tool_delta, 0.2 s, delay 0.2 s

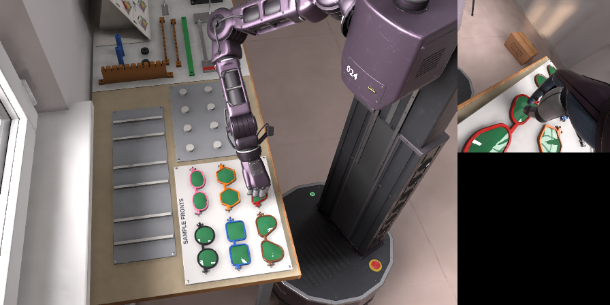R 90 1094 645, -1 100 -3, 40 -2 -92, 0, tips 13 30 104, 14 46 105, 5 36 62, -8 34 55, -18 32 50. Base. Camera 1119, 0 82 58, 100 -1 0

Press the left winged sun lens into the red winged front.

R501500509500500500501t500501501i500501501m500500500r500500501l500500500 B500500500
